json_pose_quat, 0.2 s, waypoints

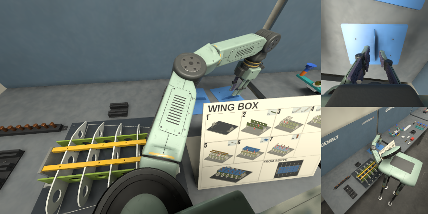R 588 -548 53, 0 0 -100, 100 -4 0, 26. Base. Head -17 49. Camera 231 -23 481, 63 -20 -75, -30 -96 0
{"arm": {"position": [0.588, -0.548, 0.053], "rotation": [0.001, -0.723, -0.691, -0.002], "gripper": 0.026}, "base": [0.000, 0.000, 0.000], "head": [-0.301, 0.849]}

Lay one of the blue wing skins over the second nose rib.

{"arm": {"position": [0.588, -0.548, 0.050], "rotation": [0.002, -0.723, -0.691, -0.002]}}
